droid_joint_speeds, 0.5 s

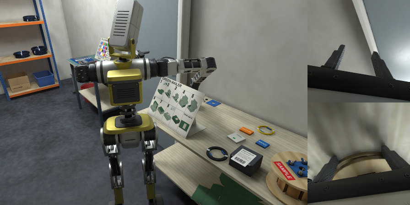R joints 84 87 -125 91 96 -38 -30, 332 -500 815, 18 10 -98, -48 88 0, 100. L joints 72 10 -78 114 3 -42 33, 405 -205 1205, 50 -87 0, 71 41 57, 62. Torso joints 472. Base. Camera -1141 11 1620, 88 -13 -46, -16 -99 -2

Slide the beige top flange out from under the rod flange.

[0.01, -0.04, 0.02, 0.00, -0.02, -0.03, 0.06, 0.09, 0.02, 0.00, 0.01, 0.00, 0.02, -0.01, 0.00, 0.43, -0.007, 0.000, 0.000, 0.000]
